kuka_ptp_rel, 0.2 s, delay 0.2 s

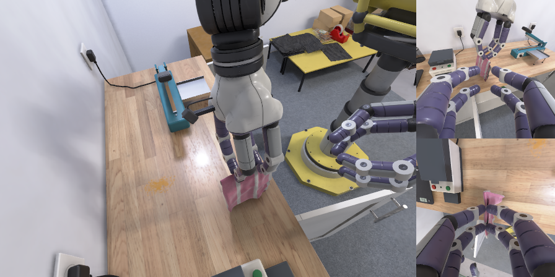R joints 100 1 -82 36 -81 90 -36, 950 -6 1029, 9 27 -96, -29 -91 -29, 0, tips 30 -11 236, 29 14 235, -29 11 235, -29 -13 235. L joints 70 50 -59 122 -125 52 -57, 788 126 1061, 68 -60 -42, -66 -75 0, 28, tips 29 27 234, 29 -27 235, -29 -27 235, -29 27 234. Torso joints 529. Camera 1152 145 1469, -34 -51 -79, -76 64 -8

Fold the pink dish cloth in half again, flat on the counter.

R: PTP_REL {A1 -0.72, A2 3.71, A3 -0.08, A4 5.43, A5 -0.11, A6 -0.53, A7 2.20}
L: PTP_REL {A1 0.03, A2 -0.10, A3 -0.02, A4 -0.01, A5 -0.07, A6 0.10, A7 0.06}
L: GRIP(28.1)
